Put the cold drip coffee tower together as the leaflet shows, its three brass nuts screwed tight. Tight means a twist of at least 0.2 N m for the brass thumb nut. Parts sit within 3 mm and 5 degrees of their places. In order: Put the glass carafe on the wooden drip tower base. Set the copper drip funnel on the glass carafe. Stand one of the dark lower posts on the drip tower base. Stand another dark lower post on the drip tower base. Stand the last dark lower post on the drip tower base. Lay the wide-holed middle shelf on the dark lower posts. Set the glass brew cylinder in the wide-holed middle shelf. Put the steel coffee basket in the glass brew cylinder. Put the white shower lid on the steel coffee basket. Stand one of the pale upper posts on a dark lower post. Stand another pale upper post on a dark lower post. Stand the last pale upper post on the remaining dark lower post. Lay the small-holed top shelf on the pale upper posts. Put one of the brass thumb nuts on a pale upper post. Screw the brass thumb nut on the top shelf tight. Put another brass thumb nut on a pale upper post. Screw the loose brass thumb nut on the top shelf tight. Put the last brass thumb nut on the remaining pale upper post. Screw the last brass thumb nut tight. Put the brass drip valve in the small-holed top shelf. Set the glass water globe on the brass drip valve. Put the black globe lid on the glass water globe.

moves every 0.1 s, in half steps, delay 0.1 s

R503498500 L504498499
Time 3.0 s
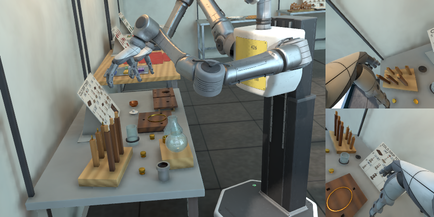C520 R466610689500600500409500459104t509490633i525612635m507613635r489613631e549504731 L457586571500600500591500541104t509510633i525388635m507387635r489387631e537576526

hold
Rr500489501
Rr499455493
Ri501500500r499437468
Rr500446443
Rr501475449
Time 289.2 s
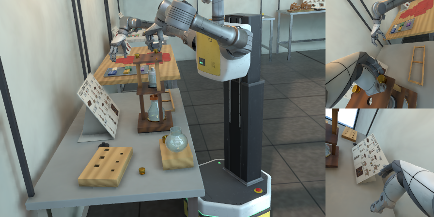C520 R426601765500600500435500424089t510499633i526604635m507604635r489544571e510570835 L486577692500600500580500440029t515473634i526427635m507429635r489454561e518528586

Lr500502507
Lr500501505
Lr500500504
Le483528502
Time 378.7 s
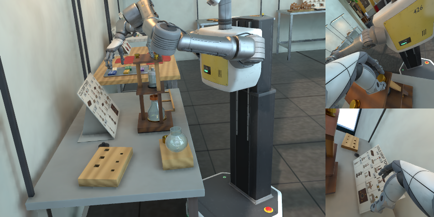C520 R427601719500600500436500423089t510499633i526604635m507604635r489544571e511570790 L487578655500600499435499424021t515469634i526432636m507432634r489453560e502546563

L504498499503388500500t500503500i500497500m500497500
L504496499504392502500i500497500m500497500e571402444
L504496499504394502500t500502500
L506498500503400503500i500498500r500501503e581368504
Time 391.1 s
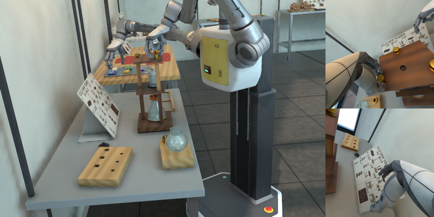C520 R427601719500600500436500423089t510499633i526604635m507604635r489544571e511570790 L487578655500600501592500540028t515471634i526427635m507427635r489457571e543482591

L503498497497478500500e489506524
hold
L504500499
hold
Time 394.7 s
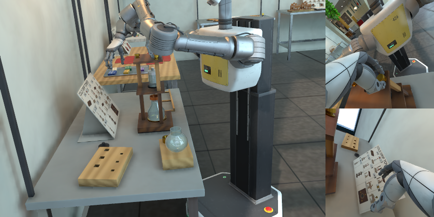C520 R427601719500600500436500423089t510499633i526604635m507604635r489544571e511570790 L487579655500600500409500458017t516467634i526433635m507433635r489453560e499547572

L503500500500488500500t500493498i499503499m500503499e503490494
L503496500500466500500t500499500i500500501m500501500
L503496497500438500500t500501500i500499500m500499500
L504496496500412500500e532472423
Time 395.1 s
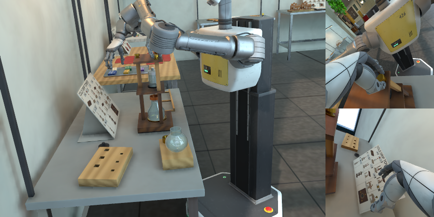C520 R427601719500600500436500423089t510499633i526604635m507604635r489544571e511570790 L487578655500600500418500443020t516468634i526432636m507432635r489453560e500546569

L504498496501396501500t500500499i500499499m500499499
L503498497501390501500t500501500i500499500m500499500e560430418
L504498499501390501500t500503500i500497500m500497500
L503496500503394503500i500497500e580380465
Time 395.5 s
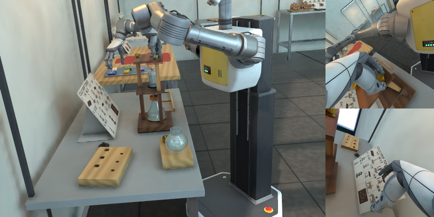C520 R427601718500600500436500423089t510499633i526604635m507604635r489544571e511570790 L487578655500600498481499402023t515469634i527430635m507430635r489453560e510535552

L503496500504398502500t500501500
L506496500504406502500i500498500m500499500r500501503
L507498499503410503500t500500501i499499500r500503506
L506498497500408503500m500499500r500503507
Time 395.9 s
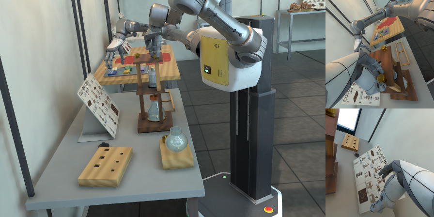C520 R427601719500600500436500423089t510499633i526604635m507604635r489544571e511570790 L487578655501600499551499414027t515471634i527427635m507428635r489454562e527509551

L504498499501402501500t500501500r500502507
L503498500501398501500
L503498500500392503500r500500503e521442610
L503498500497390503500r500500502
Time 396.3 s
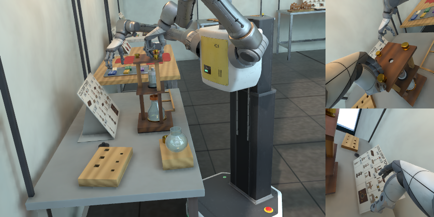C520 R427601719500600500436500423089t510499633i526604635m507604635r489544571e511570790 L487578655501600501596499471028t515472634i526427635m507427635r489457570e533495563

L504498502497390503500e529450641
L504498502497406503500
L504496499497428503500
L502498496499458501500
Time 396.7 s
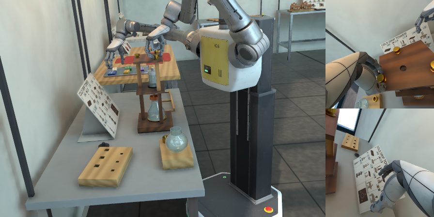C520 R427601719500600500436500423089t510499633i526604635m507604635r489544571e510570790 L488578655500600501591500542028t515472634i526427635m507427635r489457571e539485589

L502498496497484500500
L503498497497496500500
hold
hold
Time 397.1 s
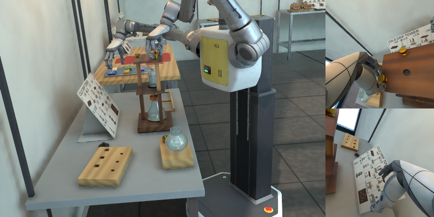C520 R427601718500600500436500423089t510499633i526604635m507604635r489544571e510570790 L487578655500600500584500554028t515472634i526427635m507427635r489457571e540484595

L504498499500492500500t500497500i500503500m500504500
L504500499500482500500t501496500i500504500
L503500500500484500500i500504500m500504500
L503498500500492500500t501497500i500504500m500505500
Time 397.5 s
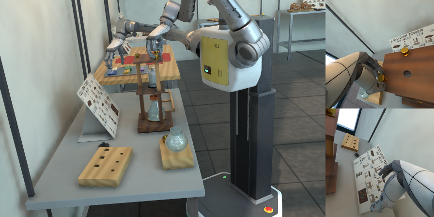C520 R427601719500600500436500423089t510499633i526604635m507604635r489544571e511570790 L488578655500600500580500560023t515469634i526430635m507430635r489457571e540484598

Lt500502500i500504500
Li500505500m500502500
L503502497500504500500t500496499i500501499
L504504499500512500500t501490498i499503499m499503498r500500498
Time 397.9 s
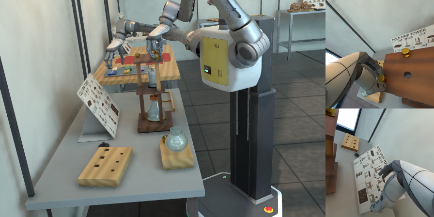C520 R427601719500600500436500423089t510499633i526604635m507604635r489544571e510570790 L487578655500600500579500562021t515471634i526434636m507433635r489457571e540484599

L504504499500532500500t501489498r500500497e497502473
L503502500501556501500t500492499i499504499r500500497
L503502497501580501500t500492498i499506498m500504499r500500497
L502502496500598500500t500490498m500505499r500500497
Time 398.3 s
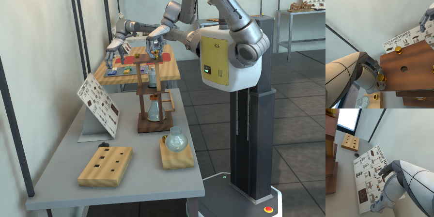C520 R427601719500600500436500423089t510499633i526604635m507604635r489544571e510570790 L487579655500600500594500535019t516468634i525433635m506433635r489457568e540485592

L503502497501604499500t500489497i499507498m500506498r500500497e470546375
L503502497501606499500t500488497r500500497
L504502499503606500500t500488497r500499497e476560393
L504502499503602500500t500488497r500499497
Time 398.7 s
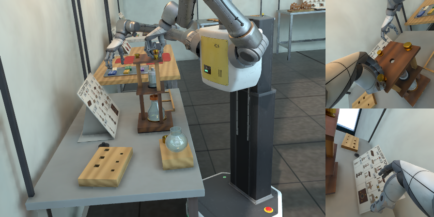C520 R427601719500600500436500423089t510499633i526604635m507604635r489544571e511570790 L487579655500600499591499460018t516468634i526433635m506434635r489457564e534493567

L503502497503598500500t500488497r500499497
L501502499503594500500t500488497r500499498e459576445
L501502499501590499500t499488497
L501502499501592499500t499488497r500498499
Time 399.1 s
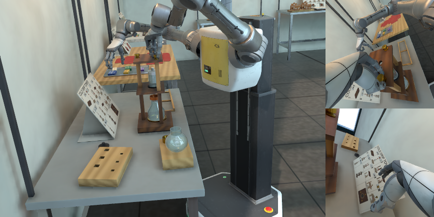C520 R427601719500600500436500423089t510499633i526604635m507604635r489544571e511570790 L487579655499600500543500410018t516468634i526433635m506434635r489455561e529505552

L503502497501596499500t499488497
L504502499500602500500t499488497
L504502502499606499500t499488497e424606553
L504502502499608499500t499488497
